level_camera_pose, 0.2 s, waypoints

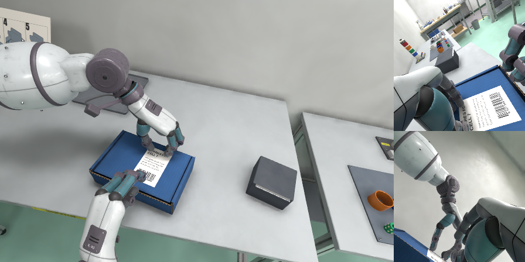R -92 471 234, 31 43 85, 7 -90 43, 20, tips 22 37 153, 30 78 154, 6 78 154. L -47 502 372, 3 100 -2, -98 3 17, 31, tips 22 -32 153, 29 -83 154, 6 -83 154. Base. Camera 599, 9 74 67, 99 -13 0
R477618308531543585507410543020t500500500i500500500m500500500 L488626343503600498402503517031t500500500i500500500m500500500 B500500500

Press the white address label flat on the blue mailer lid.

R478618308531543585507410543023t500498500i500502500m500502500 L488626343503600498402504518030m500500499 B500500499
